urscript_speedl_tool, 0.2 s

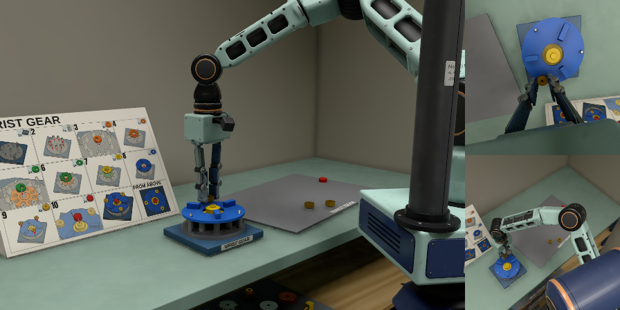R -56 297 1064, 0 100 0, -65 0 -76, 25. Base. Camera 386, 0 19 98, 100 0 0

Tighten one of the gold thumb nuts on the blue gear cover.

speedl(in_tool([0.004, 0.000, 0.000, 0.00, 0.00, 0.00]), a=5)
rq_move(217)
set_base([0.000, 0.000, 0.00])
